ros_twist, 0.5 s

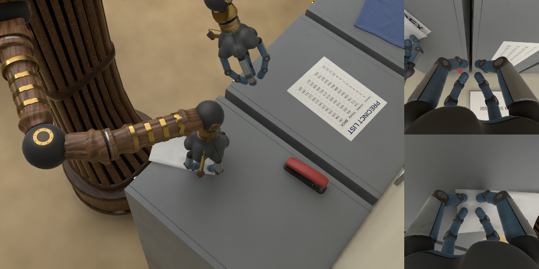R 708 -99 18, 1 0 -100, -97 25 -1, 35, tips 0 -27 179, 27 0 179, 0 27 179, -27 0 179. L 672 160 171, 56 0 -83, -59 71 -39, 28, tips 0 24 179, 24 0 179, 0 -24 179, -24 0 179. Camera 1063 -602 1362, -28 37 -89, 76 65 4

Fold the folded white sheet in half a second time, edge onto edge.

right_twist: {linear: {x: 0.010, y: -0.016, z: 0.098}, angular: {x: 0.00, y: 0.00, z: 0.00}}
right_gripper: {position: 0.035}
right_thumb: {thumb_x: 0.000, thumb_y: 0.000, thumb_z: 0.000}
right_index: {index_x: 0.000, index_y: 0.000, index_z: 0.000}
right_middle: {middle_x: -0.004, middle_y: -0.001, middle_z: -0.001}
right_ring: {ring_x: 0.000, ring_y: 0.000, ring_z: 0.000}
left_twist: {linear: {x: 0.001, y: 0.000, z: 0.000}, angular: {x: 0.00, y: 0.00, z: 0.00}}
left_gripper: {position: 0.028}
left_thumb: {thumb_x: 0.000, thumb_y: 0.000, thumb_z: 0.000}
left_index: {index_x: 0.000, index_y: 0.000, index_z: 0.000}
left_middle: {middle_x: 0.000, middle_y: 0.000, middle_z: 0.000}
left_ring: {ring_x: 0.000, ring_y: 0.000, ring_z: 0.000}
